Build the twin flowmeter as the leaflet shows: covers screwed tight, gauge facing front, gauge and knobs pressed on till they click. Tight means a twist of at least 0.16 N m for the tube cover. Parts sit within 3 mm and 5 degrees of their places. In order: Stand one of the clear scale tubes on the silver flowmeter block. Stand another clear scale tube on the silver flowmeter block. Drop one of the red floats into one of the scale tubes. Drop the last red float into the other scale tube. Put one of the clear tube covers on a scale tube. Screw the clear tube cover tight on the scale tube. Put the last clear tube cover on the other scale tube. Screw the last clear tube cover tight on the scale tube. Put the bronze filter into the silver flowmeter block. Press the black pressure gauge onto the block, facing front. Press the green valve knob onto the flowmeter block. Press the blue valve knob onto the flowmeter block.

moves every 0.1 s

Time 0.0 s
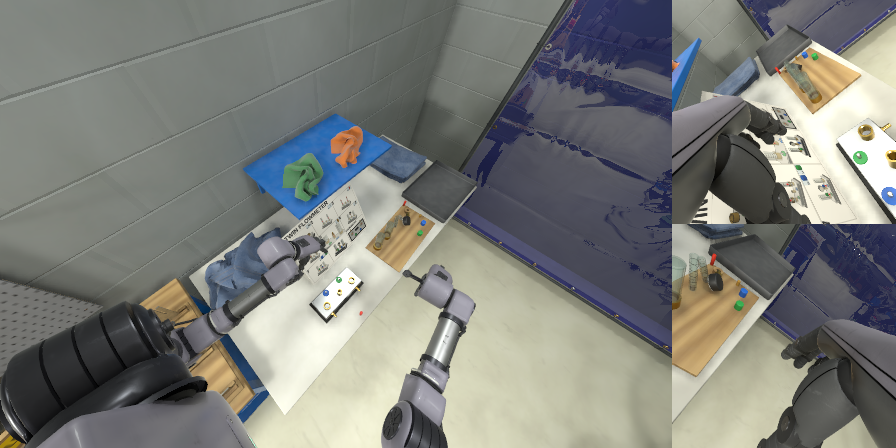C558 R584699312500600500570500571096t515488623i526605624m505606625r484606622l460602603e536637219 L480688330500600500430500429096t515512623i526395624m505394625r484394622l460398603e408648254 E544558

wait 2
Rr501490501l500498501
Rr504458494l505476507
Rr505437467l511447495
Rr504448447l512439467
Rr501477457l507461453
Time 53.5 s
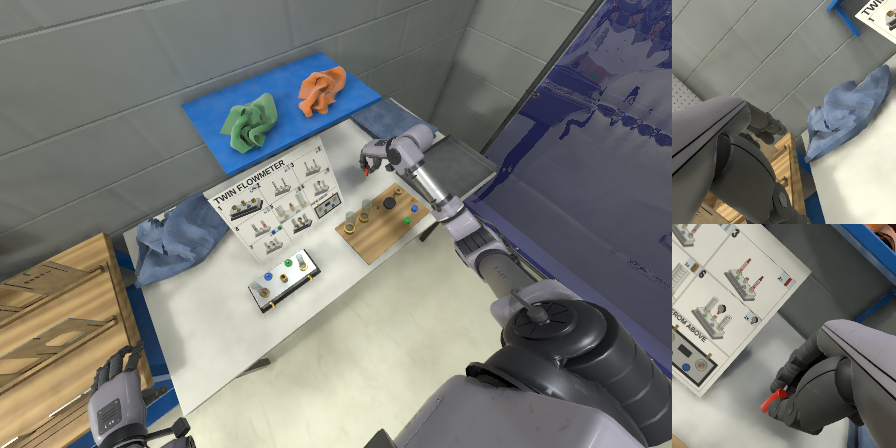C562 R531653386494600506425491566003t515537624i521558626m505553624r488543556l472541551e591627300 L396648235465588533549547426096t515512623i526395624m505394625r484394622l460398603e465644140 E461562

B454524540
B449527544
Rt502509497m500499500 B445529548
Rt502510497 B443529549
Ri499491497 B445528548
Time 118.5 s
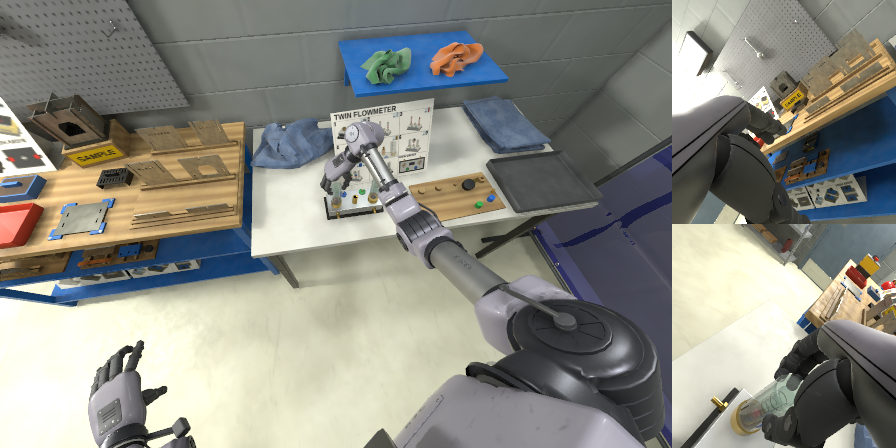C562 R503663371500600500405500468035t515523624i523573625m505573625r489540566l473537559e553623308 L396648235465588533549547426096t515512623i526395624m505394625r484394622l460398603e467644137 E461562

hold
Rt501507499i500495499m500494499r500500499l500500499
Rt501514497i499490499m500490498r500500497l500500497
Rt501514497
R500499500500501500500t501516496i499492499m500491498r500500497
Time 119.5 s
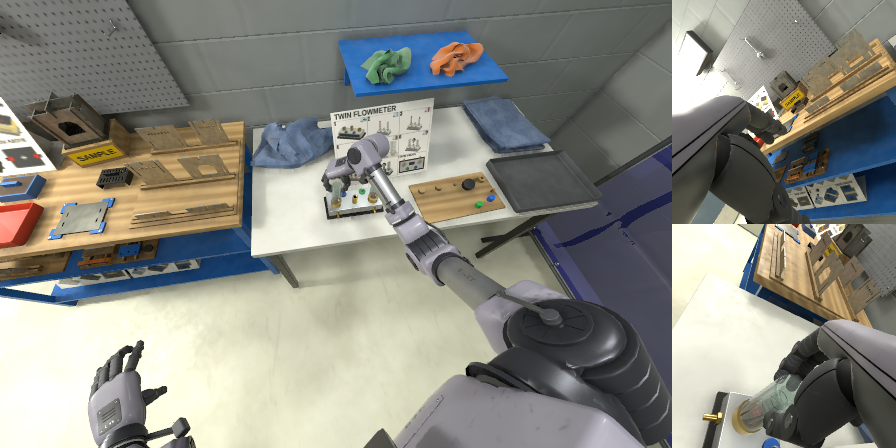C562 R503663371501600499405501530030t515525624i523570625m505571625r489541559l473538554e560633299 L396648235465588533549547426096t515512623i526395624m505394625r484394622l460398603e466644137 E461562

R501500501501554500500t502520495i499490498m500489497r500501497l500501498
R501500501501553500500
R502500500501554499500t501518495l500501498
R502500501500553499500t500516496i499490498m500490497r500501499
R502501501500552498500t499512497i499491498m500491497l500501499
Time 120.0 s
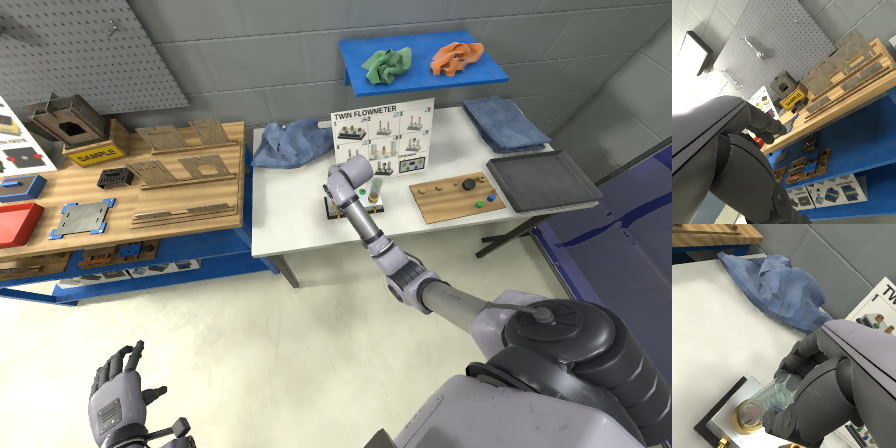C562 R503663371499600499475501597030t516526624i523571626m505571626r488542556l472539551e548642282 L396648235465588533549547426096t515512623i526395624m505394625r484394622l460398603e467644138 E461562

R502501501500552498500t499510497i499492498m500492497r500501499l500501499
R503501500500553498500t499509498i500493499m500493498
R504501500500552498500t499508498i500494499m500494499
R503501500500554498500t499512497i500493498m500493498
R503501499500554498500
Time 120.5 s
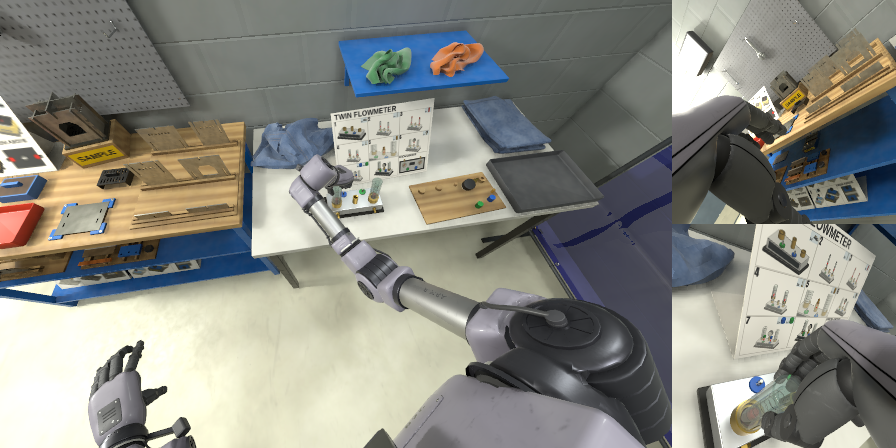C562 R502663372499600500568501573031t516524624i523570625m505570625r488543556l472540551e528635283 L396648235465588533549547426096t515512623i526395624m505394625r484394622l460398603e467644137 E461562

R503501499499554498500m500494498
R503501499499552499500t498515497
R503500498499546499500t499517496i500492499m500493498
R503500498499540499500t499518495m500492497
R503500497499535499500t500513497i500494499m500495498
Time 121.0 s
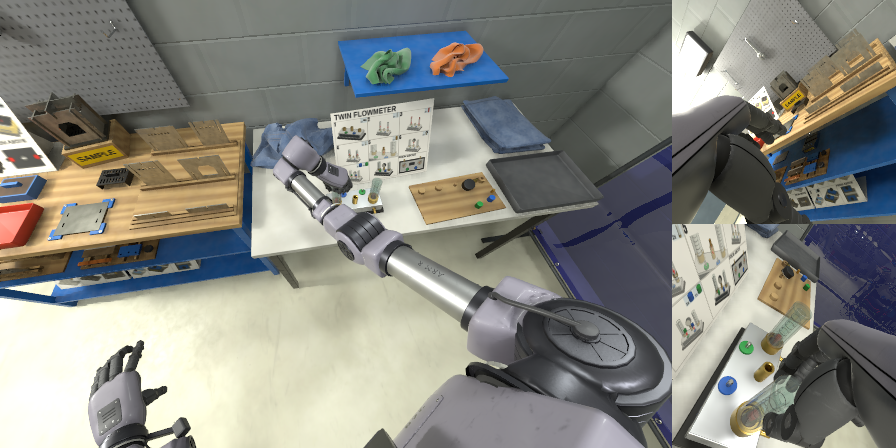C562 R502663372500600501600500496031t515524624i522569625m505570625r488543556l472540551e516612299 L396648235465588534548547426096t515512623i526395624m505394625r484394622l460398603e467644137 E461562

R503500497498521500500t500504499i500499499m500499499
Rt501500500i500501499m500501500
Rt501500500
R501501499499496500500t500501500i500502500m500502501
R501501500499483500500t499501499m500502500
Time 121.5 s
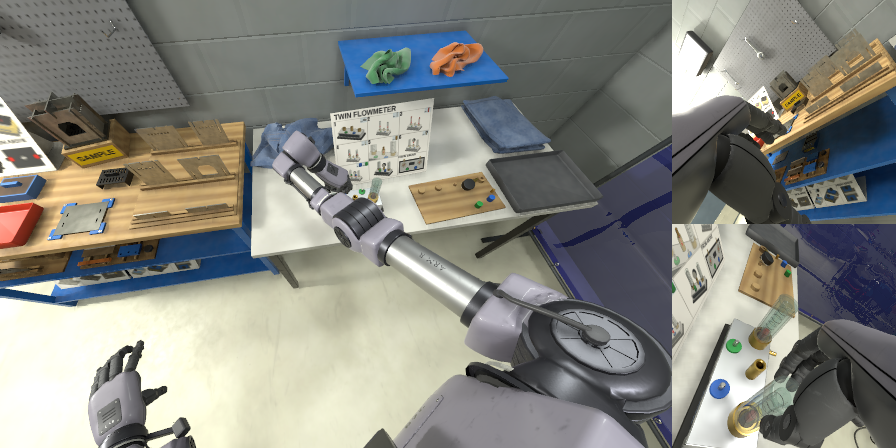C562 R503663372501600500599499490035t516521625i523571625m505571625r488543556l472540551e514604303 L396648235465588533549547426096t515512623i526395624m505394625r484394622l460398603e467644137 E461562

R501501499499470500500t499498499i500504500m500504500
R501502498499464500500t499497500m500504500
R500501499500456500500i500502500
R500500500500450501500
R500501499499447500500i500501501m500501500r500498504l500498504
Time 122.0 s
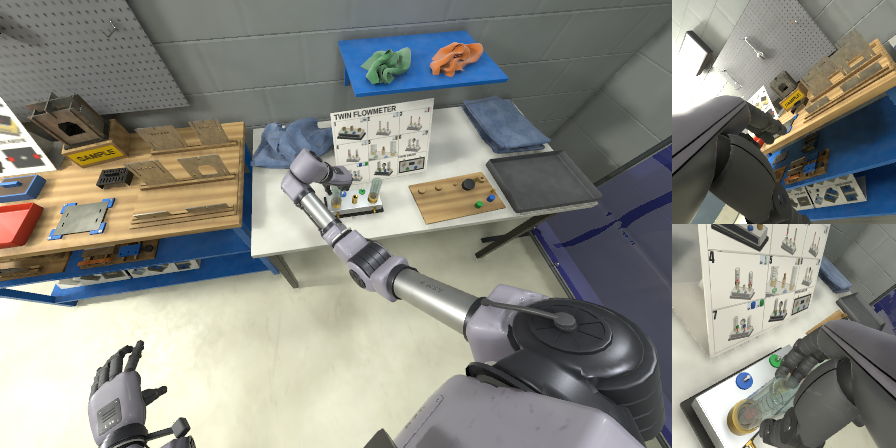C562 R503663371500600499577500564042t515518624i523574625m505575625r488543556l472540551e523628288 L396648235465588533549547426096t515512623i526395624m505394625r484394622l460398603e466644137 E461562

R501501499500447500500r500497506l500499504
R501500500500447501500r500497507l500499505
R501500501500446501500r500499506l500499505
R500500501500447501500
R500500500500446501500r500501503l500499503
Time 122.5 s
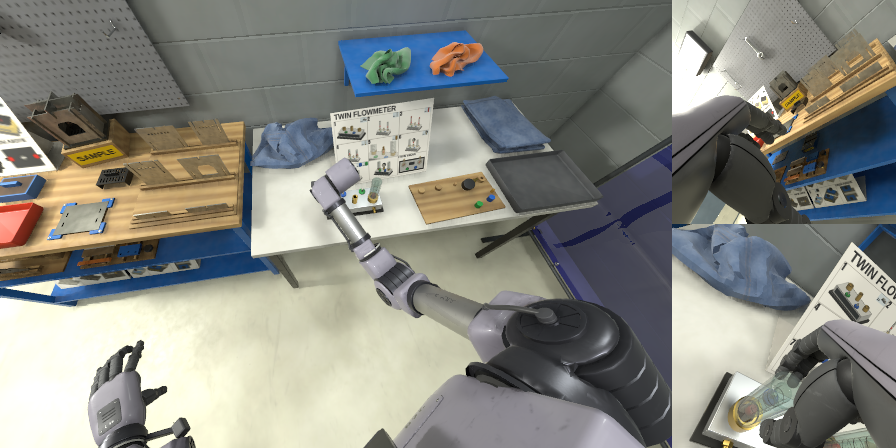C562 R503663371501600499488501599043t515518625i523575626m505576625r489540565l473538558e540641280 L396648235466588533549547426096t515512623i526395624m505394625r484394622l460398603e466644137 E461562

R500499500500446501500
R499499501500446501500
R499499501499447502500
R500499501499447502500
R500499501499447502500
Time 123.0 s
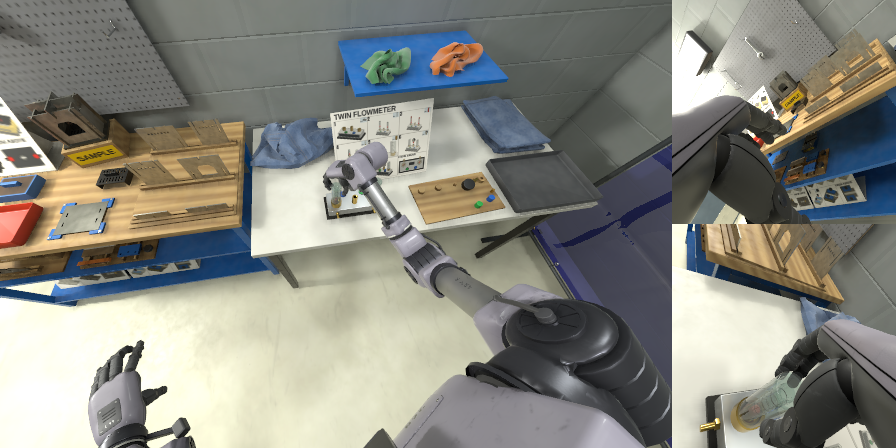C562 R503664371502600500410502544043t515518625i523576626m505576625r489540566l473538559e559638292 L396648235466588534549547426096t515512623i526395624m505394625r484394622l460398603e466644137 E461562

R500499500499447501500t500503500i500497500m500498500
R500498501499446501500t500505500i499494500m500495500
R500498501499452502500t500505500
R499497500499472502500t500502500i500499500m500499500
R500499499499489501500t500507499i500496499m500498499r500500499
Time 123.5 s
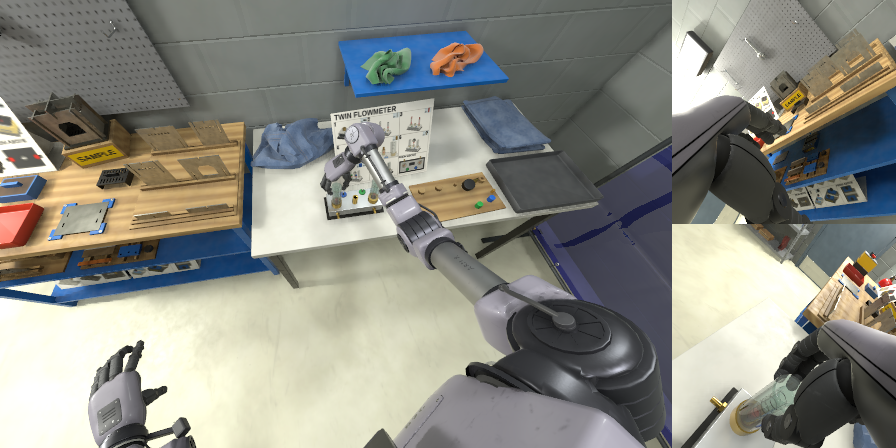C562 R503663371500600500405500469035t515522625i523572626m505572625r489540566l473538559e554624307 L396648235465588533549547426096t515512623i526395624m505394625r484394622l460398603e467644137 E461562

Rt501517496i499491498m500493498r500500497l500500498
Rt502526492i499486496m500488496
Rr500500497l500500497
Ri499485496m500487496r500500497
R500499500500506500500t503522494i499487497m500488497l500500498
